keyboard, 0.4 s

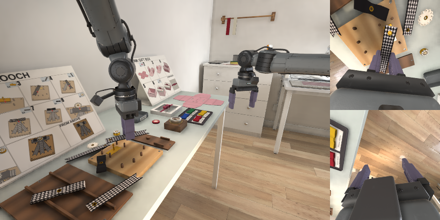R 354 270 796, 0 100 0, 98 0 18, 94. L -123 278 535, 0 100 0, -45 0 89, 26. Base. Camera 344, 0 34 94, 100 1 0

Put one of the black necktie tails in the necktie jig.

L> a3 s18 e16 x3
